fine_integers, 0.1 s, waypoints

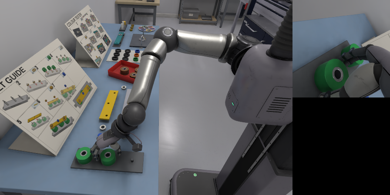R 522 122 831, 0 0 -100, 96 27 0, 61, tips 12 2 105, 20 76 106, 5 76 106, -8 34 55. Base. Camera 374 466 1396, 5 -77 -64, -100 -9 3
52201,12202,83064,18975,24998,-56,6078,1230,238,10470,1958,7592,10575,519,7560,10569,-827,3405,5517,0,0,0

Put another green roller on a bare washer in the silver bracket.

52255,12204,82951,18970,24997,-38,4427,1226,909,10468,1960,6861,10523,518,6674,10570,-825,3404,5527,17,7,6
